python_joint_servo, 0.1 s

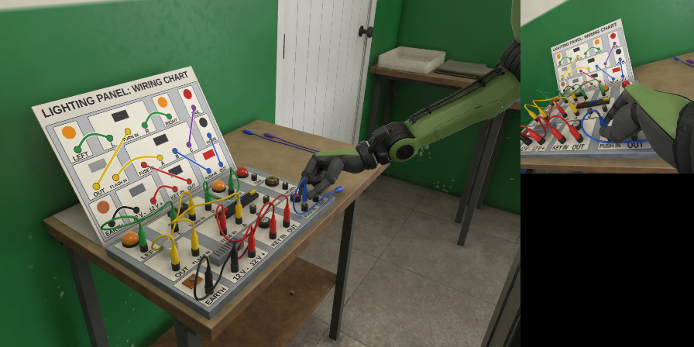R joints -27 15 86 3 78, 365 -232 885, 58 54 -62, 70 -72 3, 0, tips 16 37 124, 16 59 126, 6 45 62, -10 43 55. Torso joints 923. Camera 473 528 1332, 0 -88 -47, -100 0 1
arm.servo_j([-0.479, 0.256, 1.507, 0.048, 1.366])
arm.gripper.move(0.000)
arm.move_thumb(0.016, 0.037, 0.124)
arm.move_index(0.016, 0.059, 0.126)
arm.move_middle(0.006, 0.045, 0.062)
arm.move_ring(-0.010, 0.043, 0.055)
torso.move(0.923)

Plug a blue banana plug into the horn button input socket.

arm.servo_j([-0.473, 0.251, 1.492, 0.057, 1.361])
arm.move_thumb(0.017, 0.050, 0.119)
arm.move_index(0.018, 0.045, 0.121)
arm.move_ring(-0.010, 0.043, 0.056)
